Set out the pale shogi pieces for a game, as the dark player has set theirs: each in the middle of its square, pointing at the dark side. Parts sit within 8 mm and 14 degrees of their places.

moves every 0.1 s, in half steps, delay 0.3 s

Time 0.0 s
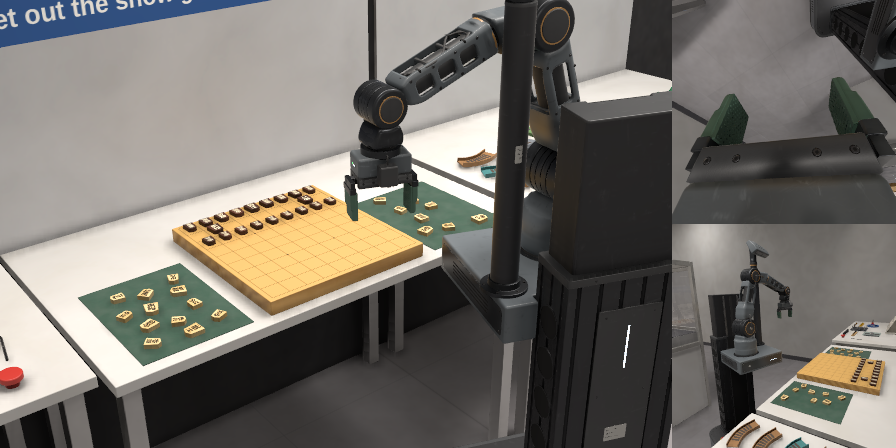C526 R511666603500600500597500526094e583592642

hold
B500500502
B501500507
B501500516
B502500525
R501500498 B503500532
B504500539
B504500546
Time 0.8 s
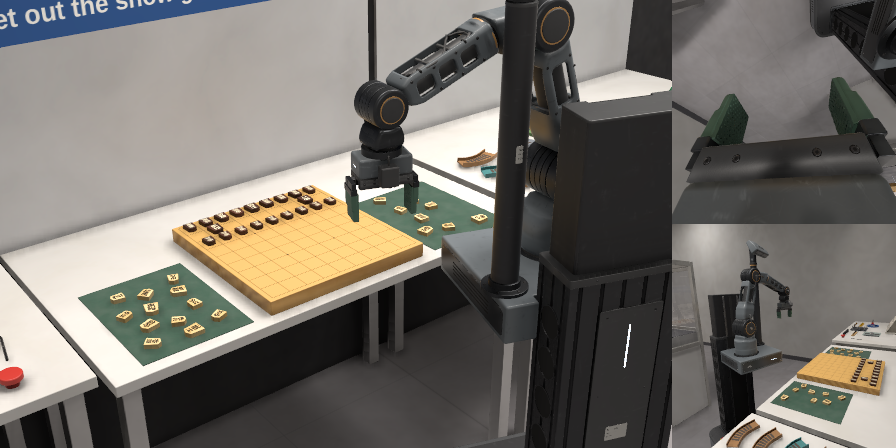C526 R512666601500600500596500529094e582592642

B504500553
R501500498 B505500559
B506500564
B507500570
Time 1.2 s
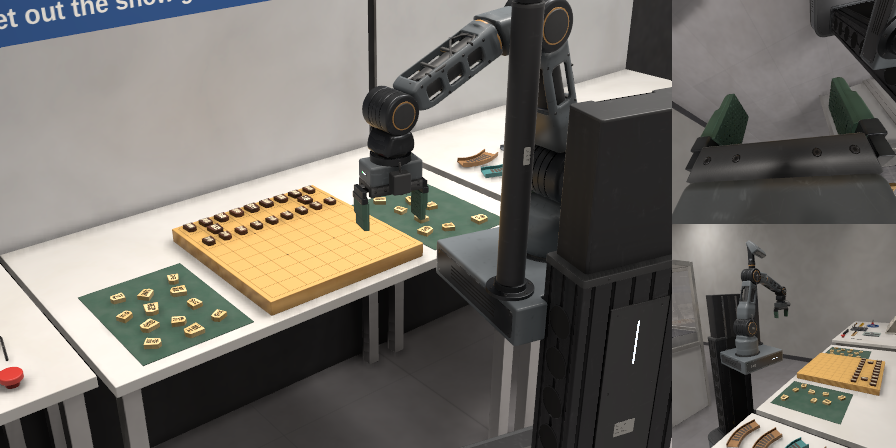C526 R516666591500600500592500540094e581592640

B507500575
B507500579
B507501581
B508501584
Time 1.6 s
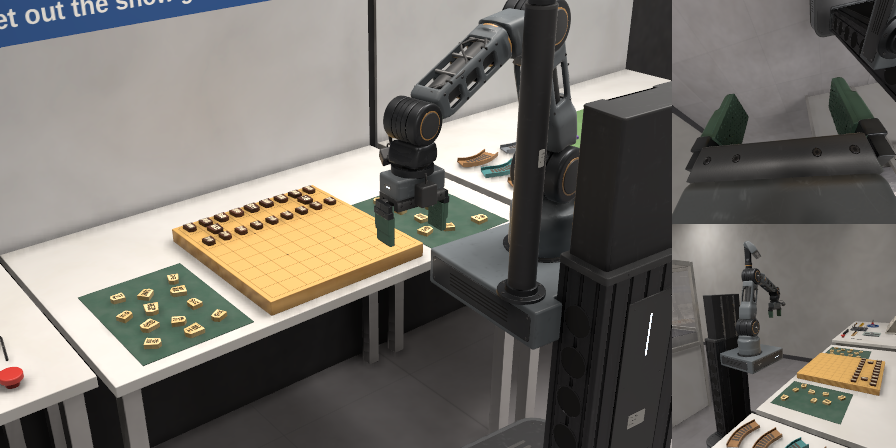C526 R524666580500600500584500554094e581592639

B508501586
B508501589
B508501589
B508501589
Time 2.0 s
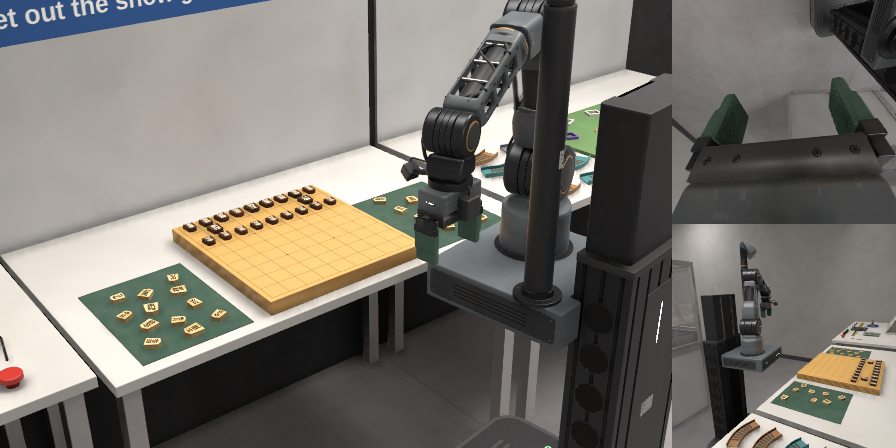C526 R538666565500600500569500572094e580592636

B508501587
B508501585
B507501583
B507501579
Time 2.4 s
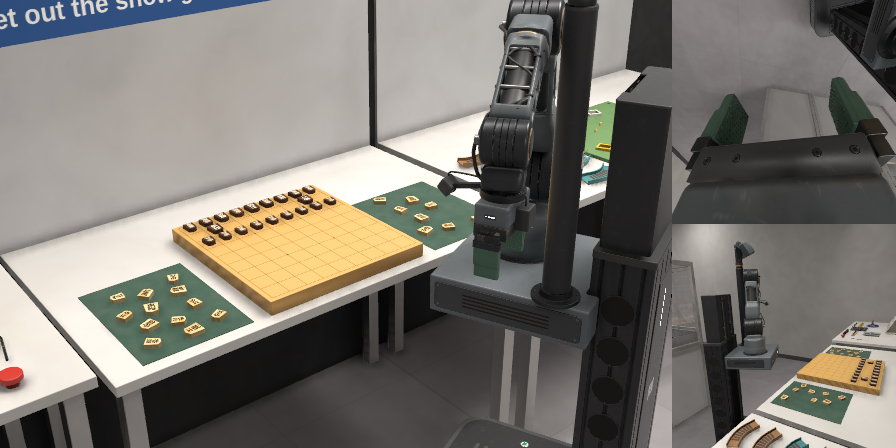C526 R560666553500600500546500589094e580592632

B507501575
B507501572
B506501566
B505501560
